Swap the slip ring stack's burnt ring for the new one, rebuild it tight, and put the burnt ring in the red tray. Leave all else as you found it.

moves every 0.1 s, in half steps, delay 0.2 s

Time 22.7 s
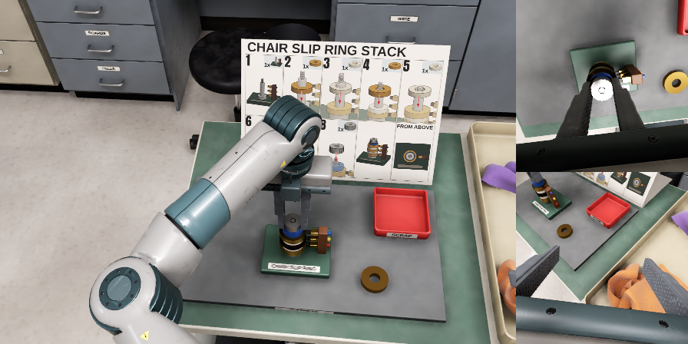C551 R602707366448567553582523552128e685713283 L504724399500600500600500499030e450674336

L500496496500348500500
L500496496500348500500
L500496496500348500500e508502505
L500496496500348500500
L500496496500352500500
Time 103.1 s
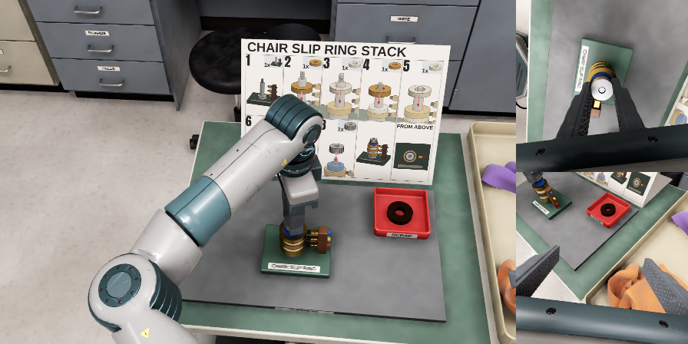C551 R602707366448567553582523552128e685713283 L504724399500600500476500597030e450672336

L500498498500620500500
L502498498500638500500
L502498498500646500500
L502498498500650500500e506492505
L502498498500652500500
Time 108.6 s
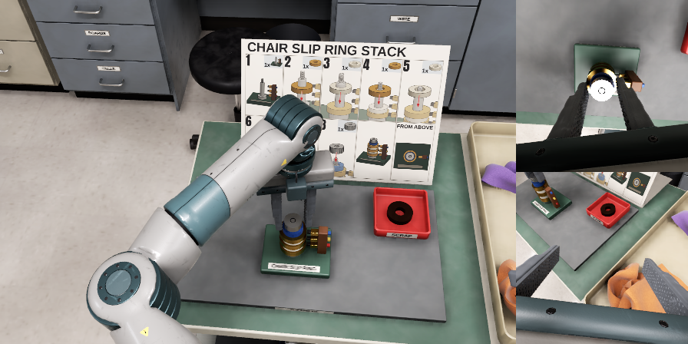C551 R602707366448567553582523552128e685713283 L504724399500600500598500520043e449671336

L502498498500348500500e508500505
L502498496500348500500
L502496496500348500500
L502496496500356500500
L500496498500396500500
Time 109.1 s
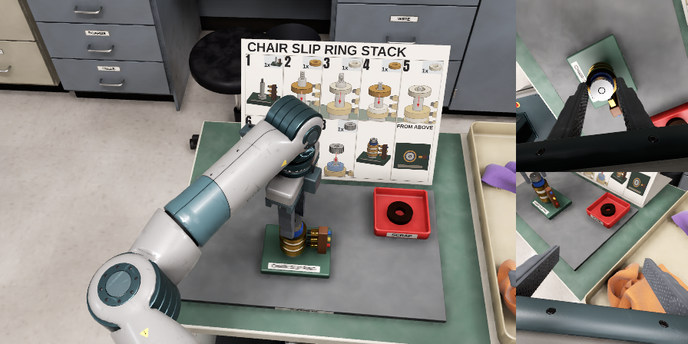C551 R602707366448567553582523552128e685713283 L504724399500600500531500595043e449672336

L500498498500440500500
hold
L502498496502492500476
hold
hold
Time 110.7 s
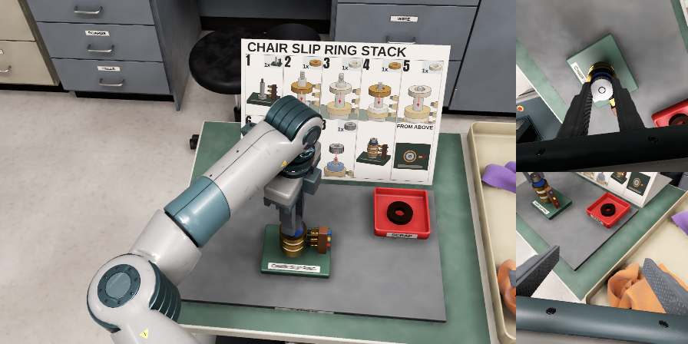C551 R602707366448567553582523552128e685713283 L504724399500600500555500584030e449672335

L500498498500652502500
L500498498500652502500
L500498498500652502500
L502498498500652502500
L502498498500652502500
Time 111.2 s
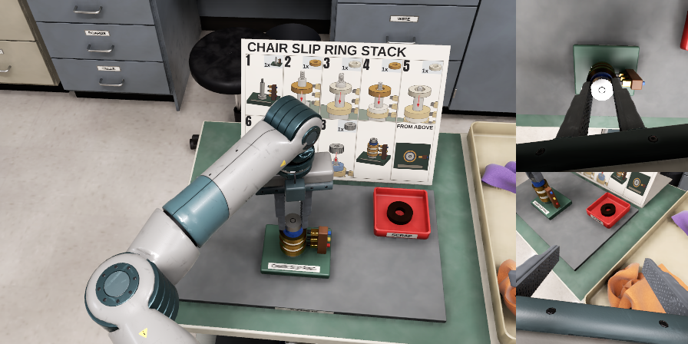C551 R602707366448567553582523552128e685713283 L504724399500600500600500495030e449671335

L502498498500652502500
L502498498500652502500
L502498498500652502500e504490502
L502498498502652502500
L502498498502652502500
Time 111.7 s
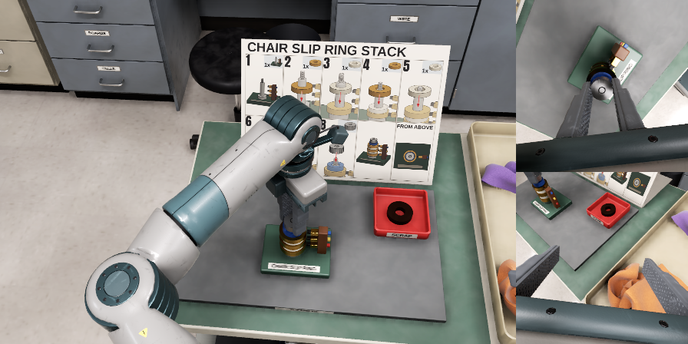C551 R601707366448567553582523552128e685713283 L504724399500600500546500411030e449671335

L502498498502652502500
L502498498502652500500
L502498498502652500500
L502498498502652500500
L502498498502652500500
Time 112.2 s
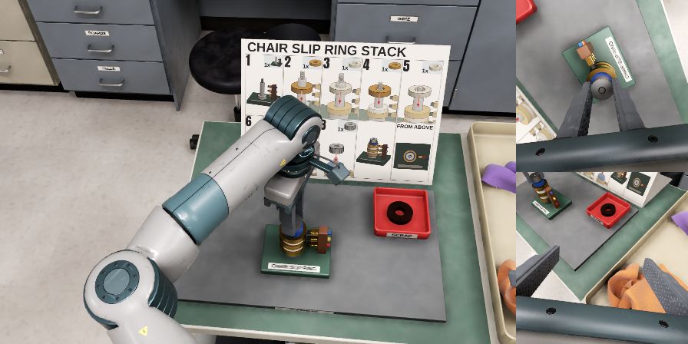C551 R602707366448567553582523552128e685714283 L504724399500600500447500415030e449670335

L502498498502652500500
L502498498500648500500
L502498498500632500500
L502498498500610500500e502494500
L502498498502572500500
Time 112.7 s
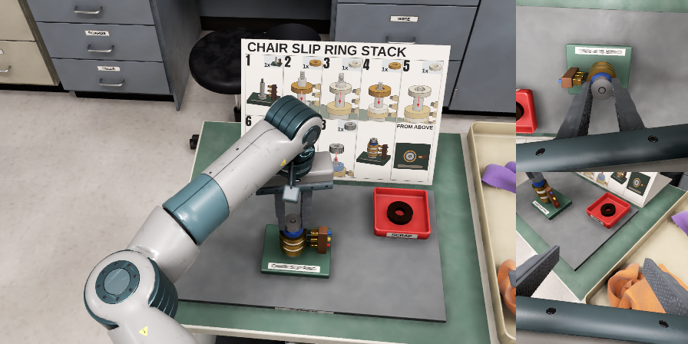C551 R602707366448567553582523552128e685714283 L504724399500600500400500503030e449670335

L500498498502540500500
hold
hold
hold
hold
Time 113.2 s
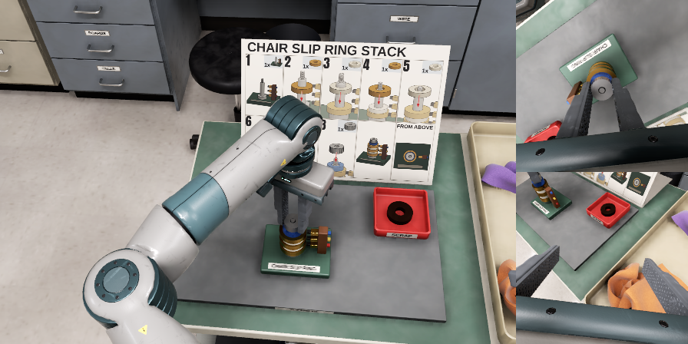C551 R602707366448567553582523552128e685713283 L504724399500600500414500551030e449669335

L502498498500492500514
L502498498500480500513
L502498498502458500500
L500496496502436500500
L500496496502404500500
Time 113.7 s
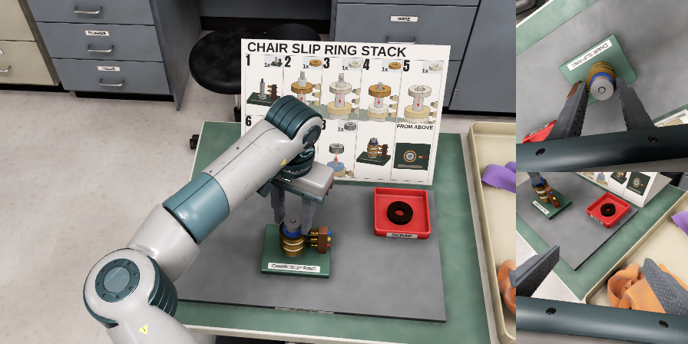C551 R602707366448567553582523552128e685713283 L505725399500600500411500546043e449669335

L500496496500378500500
L502498496500362500500
L502498498500354500500
L502496498500350500500
L502496498502348498500
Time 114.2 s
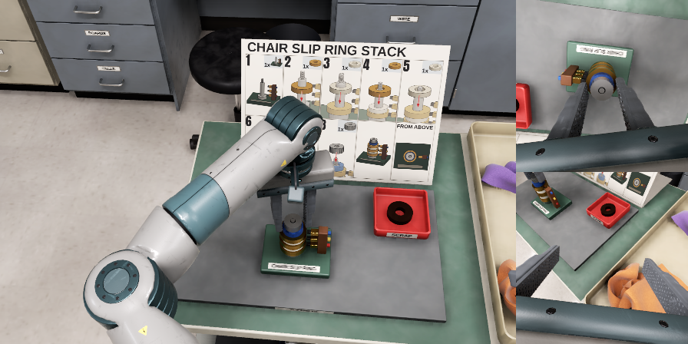C551 R602707366448567553582523552128e685713283 L504725399499600500403500475043e449670335

L500496496502348498500e502498502
L500498496502348500500
L500498496500348500500
L502496498500350498500
L502496498500350498500
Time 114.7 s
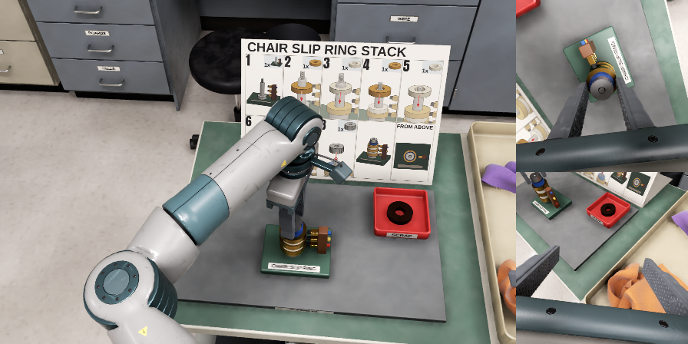C551 R602707366448567553582523552128e685713283 L504725399499600500472500404043e449670335

L502496498500348500500
L500498496500348500500
L502498496502348500500
L500498496502348500500
L500498498502348500500e504500502
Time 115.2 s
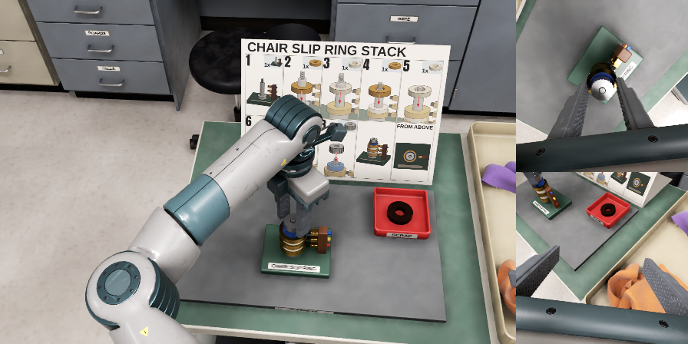C551 R602707366448567553582523552128e685713283 L504724399500600500569500428043e449671336

L500498498500348500500
L500496498500348500500
L502496498500350500500
L502498496500352500500
L502498496500370500500
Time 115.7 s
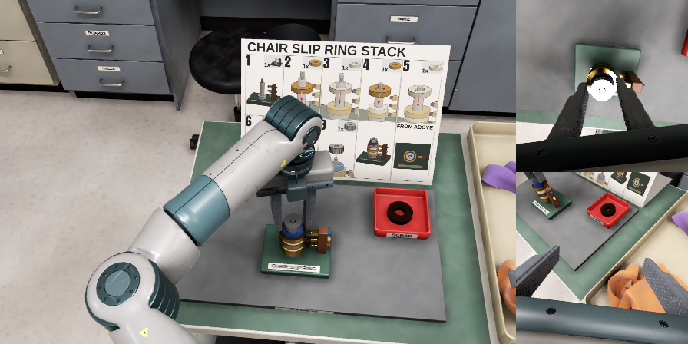C551 R602707366448567553582523552128e685713283 L504724399500600500597500523043e449671335

L500498496502392500500
L500496498502430500500
hold
hold
L502498496500496500476
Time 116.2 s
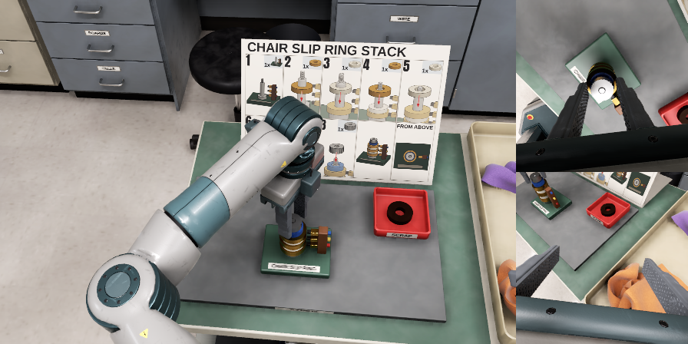C551 R602707366448567553582523552128e685713283 L504724399500600501554500584043e449672335

hold
hold
hold
L502498496500504500500
L502498496500530500500
L502498496500562500500
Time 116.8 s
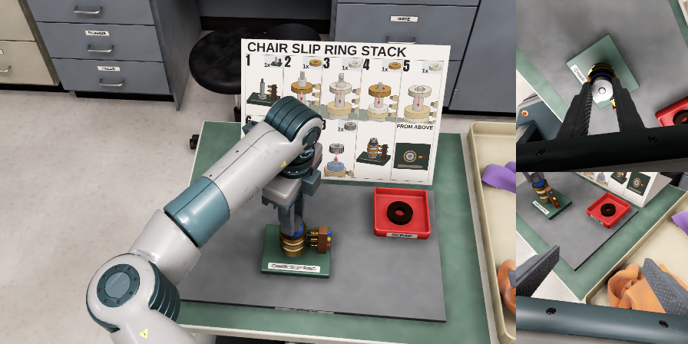C551 R601707366448567553582523552128e685713283 L504724399500600501551500586030e449672335

L502498496500598500500
L502498496500624500500
L502498496500642500500e506494505
L502498496500650502500
L502498496500652502500
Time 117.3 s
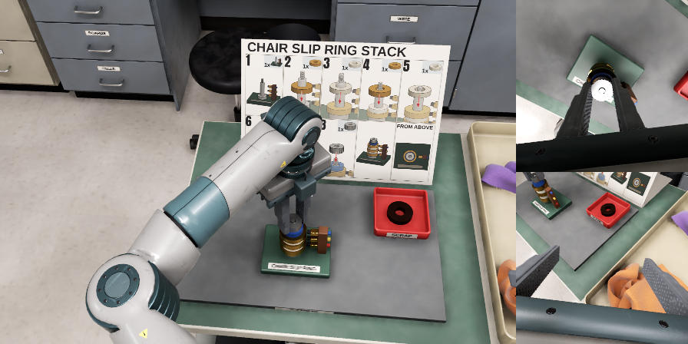C551 R602707366448567553582523552128e685713283 L504724399500600501588500548030e449672335

L502498496500652502500
L500498496500652502500
L500498496500652502500
L500498496500652502500
L500498496500652502500
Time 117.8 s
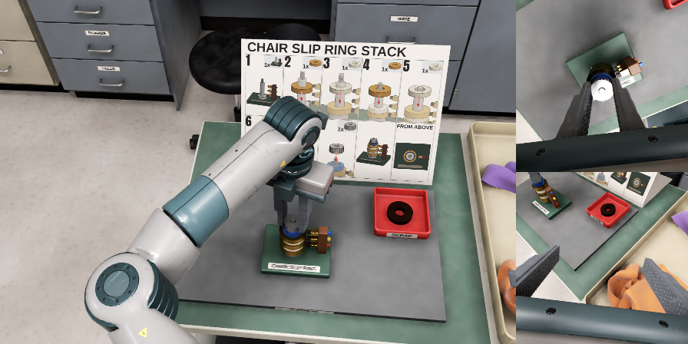C551 R602707366448567553582523552128e685713283 L505725399500600500586500449030e449671335

L500498498500652502500e508494505
L500498498502652502500
L500498498502652502500
L500498498502652502500
L500498498502652502500
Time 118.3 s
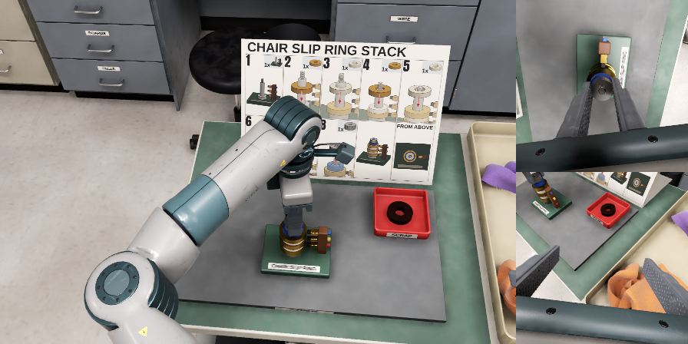C551 R602707366448567553582523552128e685713283 L505725399500600500499500400030e449671335

L500498498502652502500
L500498498502652502500
L500498498502652500500
L500498498502652500500
L500498498502648500500e502490502
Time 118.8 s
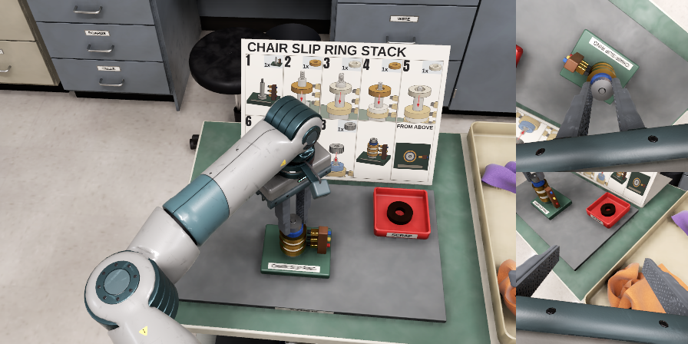C551 R602707366448567553582523552128e685713283 L504725399500600500413500451030e449670335

L502498498502636500500
L502498498502616500500
L502498498502578500500
hold
hold
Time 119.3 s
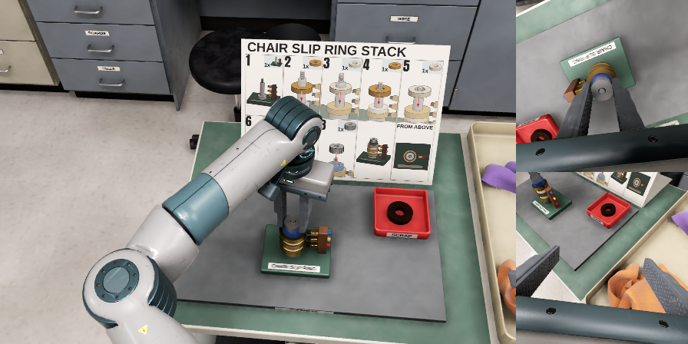C551 R601707366448567553582523552128e685713283 L504725399500600500408500540030e449669335

L502498498502506500500
hold
hold
L502498498502492500515
L502498498502480500513
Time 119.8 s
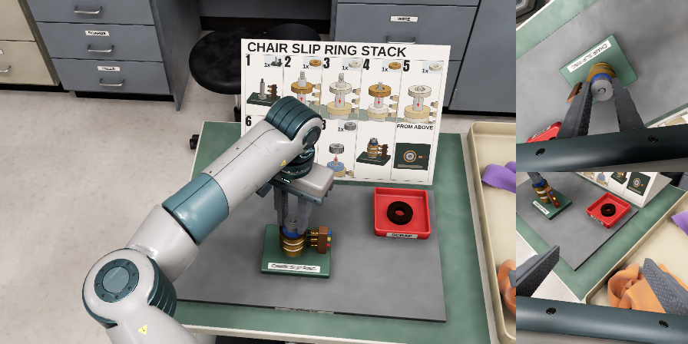C551 R601707366448567553582523552128e685713283 L504725399500600500414500551030e449669335

L500498498502458500500
L500496498500436500500
L500496498500406500500
L500496498500380500500
L500498498500362500500
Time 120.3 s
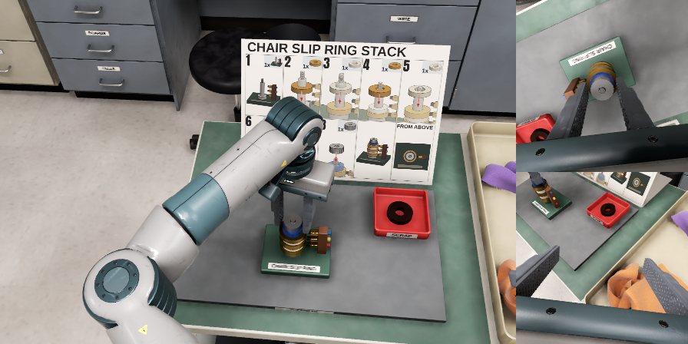C551 R602707366448567553582523552128e685713283 L504725399500600500404500529043e449669335

L502498496502352500500
L502498496502350500500
L502496496502348500500
L502496498500348498500
L500496498500348498500e504502502
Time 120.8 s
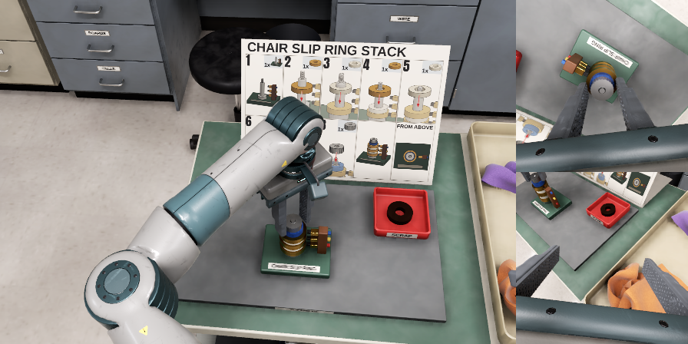C551 R602707366448567553582523552128e685713283 L504725399499600500421500439043e449670335

L500498498500348498500
L500498496500348500500
L502498496500348500500
L502498496502350500500
L502498498502350500500
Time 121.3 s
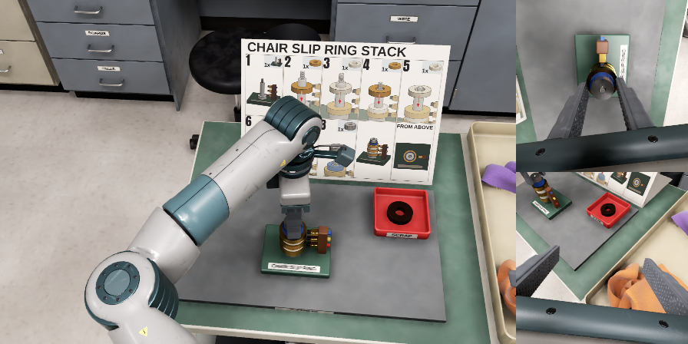C551 R602707366448567553582523552128e685713283 L504725399500600500514500401043e449671335

L500496498502350500500e504500502
L500496498500348500500
L500496498500348500500
L502498496500348500500
L502498496500348500500
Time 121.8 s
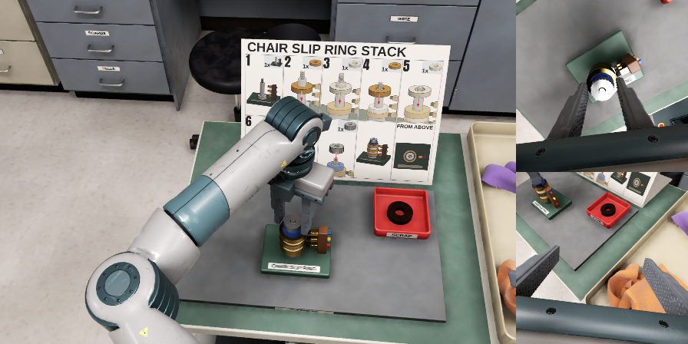C551 R602707366448567553582523552128e685713283 L504725399500600500592500461043e449671335

L502498496502348500500
L500496498502352500500
L500496498502370500500e504500502
L500496498500392500500
L502498496500430500500
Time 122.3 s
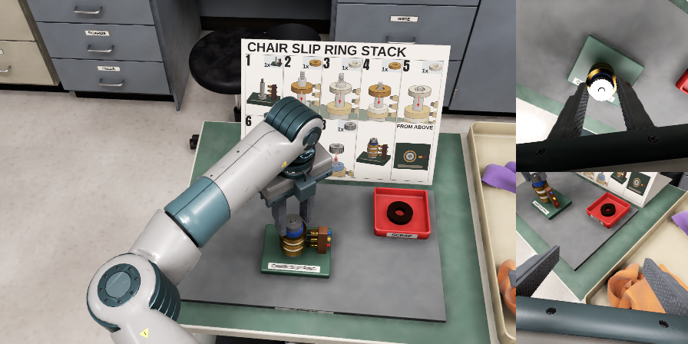C551 R602707366448567553582523552128e685713283 L504725399500600500580500559043e449672335

L502498496500462500500
hold
L500496498500496500476
L500496498
hold
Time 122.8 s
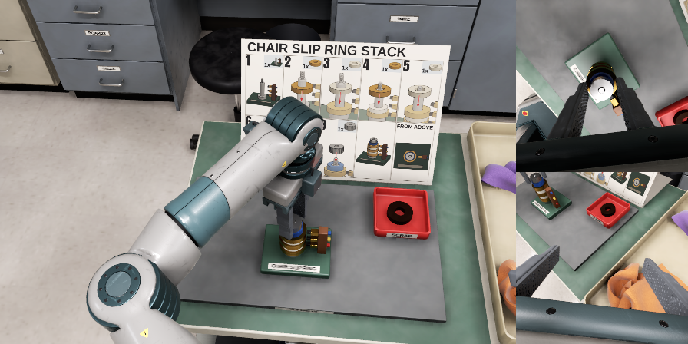C551 R602707366448567553582523552128e685713283 L505725399500600500551500586041e449672335

hold
L500496498500504500500
L500496498500528500500
L500496498500558500500
L500496498500596500500
L500496498500624500500
L502496498500640500500
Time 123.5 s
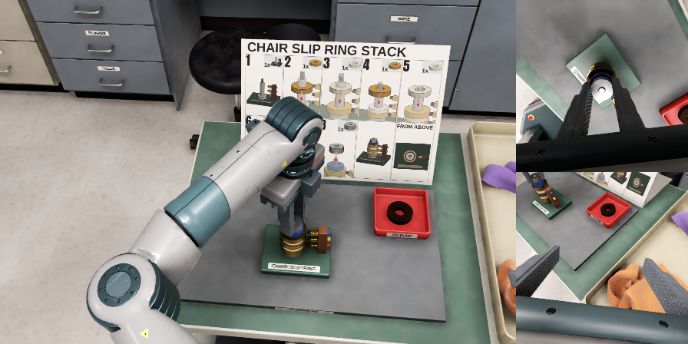C551 R602707366448567553582523552128e685713283 L504725399500600500561500579030e449672335

L502496498500648500500
L502496498500650500500
L502496498500652500500e504494502
L502496498500652500500
L500496498500652502500
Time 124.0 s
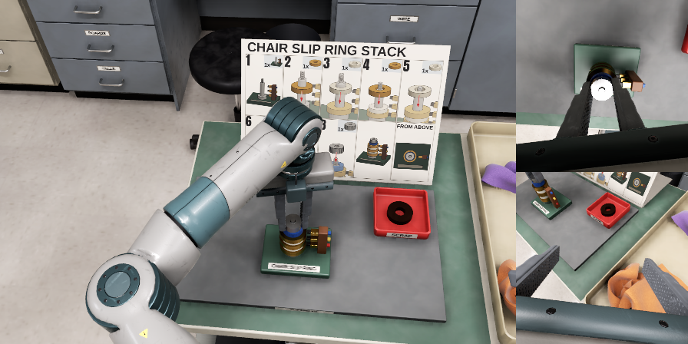C551 R601707366448567553582523552128e685713283 L504725399500600500600500499030e449672335

L502496498500652502500
L502496498500652502500
L502496498500652502500
L502496498500652502500
L502496498500652502500
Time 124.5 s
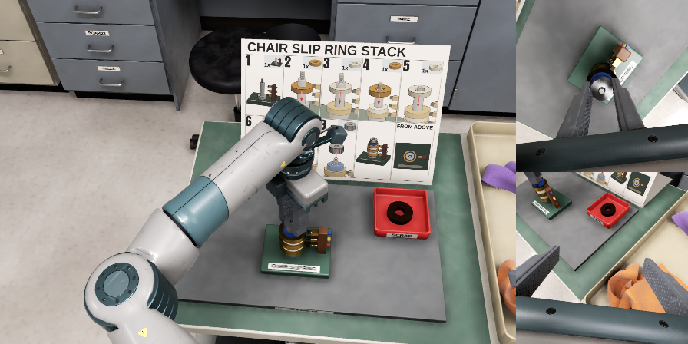C551 R601707366448567553582523552128e685713283 L504725399500600500550500413030e449671335

L502496498500652502500e508494505
L502496498500652502500
L502496498500652502500
L502496498500652502500
L502496498502646502500
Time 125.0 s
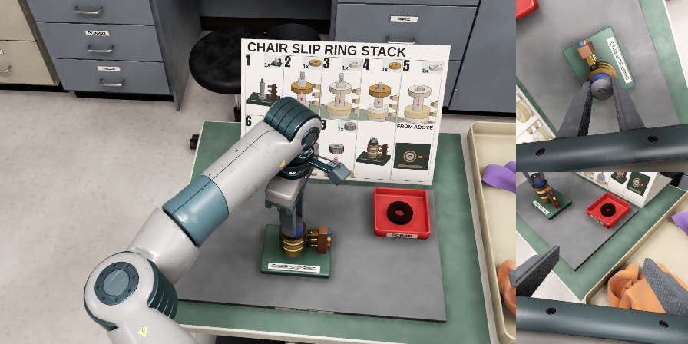C551 R602707366448567553582523552128e685713283 L504725399500600500450500413030e449670335

L502496498502624502500
L502496498502596502500
L502496498502562502500
hold
hold
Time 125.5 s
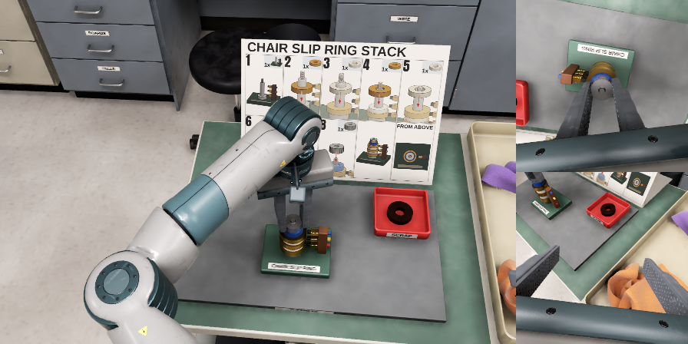C551 R602707366448567553582523552128e685713283 L504725399500600500401500486030e449670335

hold
hold
hold
L502496498500504500516
hold
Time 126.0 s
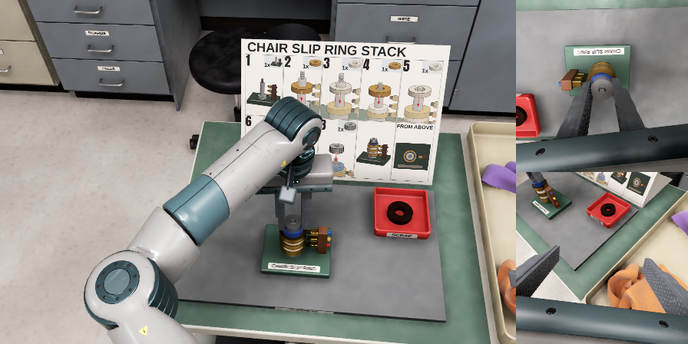C551 R602707366448567553582523552128e685713283 L504725399500600500400500499030e449670335

L500498496
hold
L500496496
L500488496
L500474496502500500508
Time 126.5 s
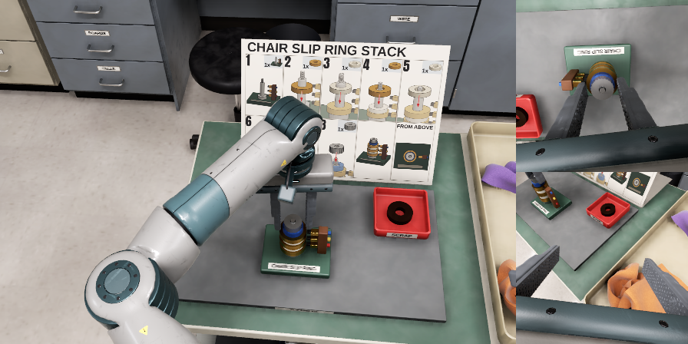C551 R602707366448567553582523552128e685713283 L505725399500600500400500501046e449670335

L501450494
L502426486506500501514
L502412466512500501500
L502410442522500500511e455466467
L503426418532500502500
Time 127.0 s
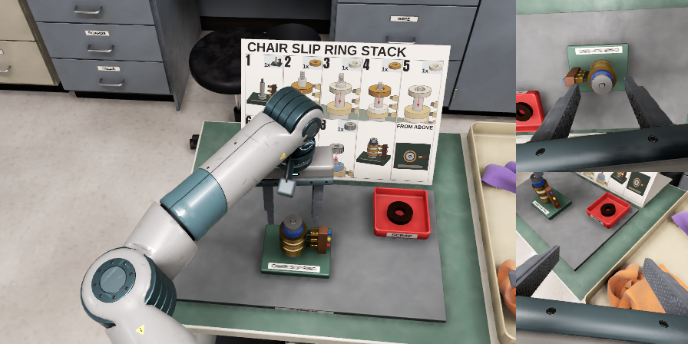C551 R602707366448567553582523552128e685713283 L504717398500600502400500501068e449668335

L503446402538500500508
L505464400538500500500
L504474408534500500503
L504482428526500501500
L504488450518500500500
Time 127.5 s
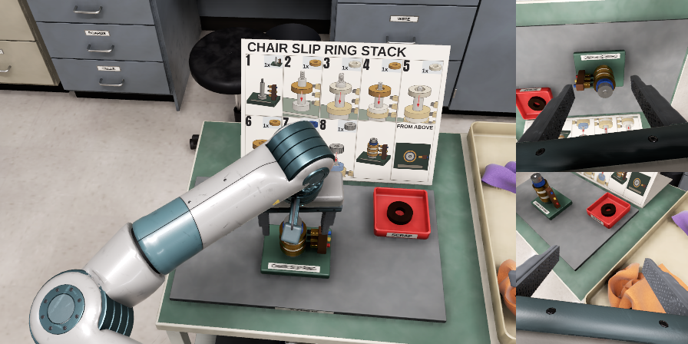C551 R601707366448567553582523552128e685713283 L505705382499597525400499500090e436663325

L503492470
hold
hold
hold
hold
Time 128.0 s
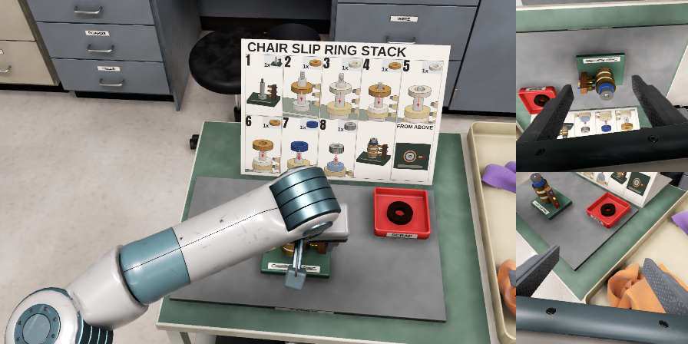C551 R602707366448567553582523552128e685713283 L505703375499594535400499500090e431663320

hold
hold
hold
hold
hold
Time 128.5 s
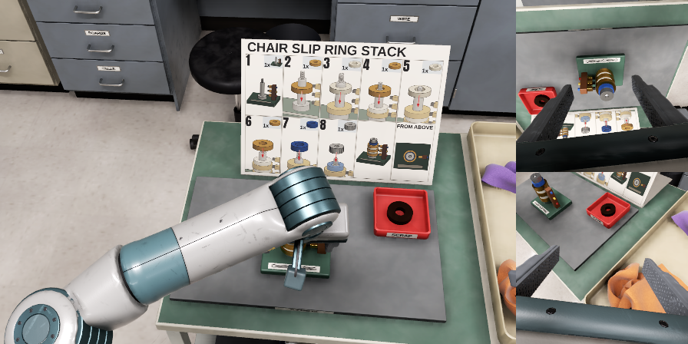C551 R602707366448567553582523552128e685713283 L505703374499594535400499500090e431663320

hold
hold
hold
hold
hold
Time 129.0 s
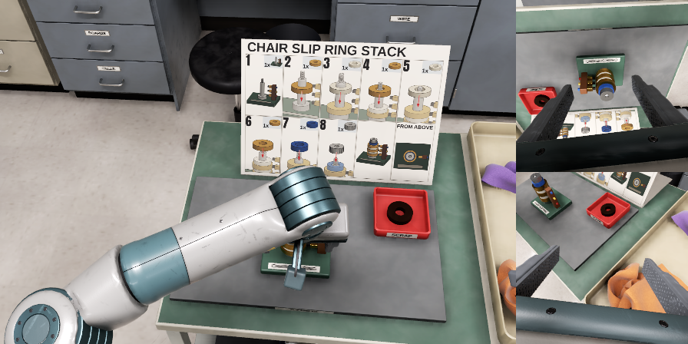C551 R602707366448567553582523552128e685713283 L505703374499594534400499500090e431663320

done
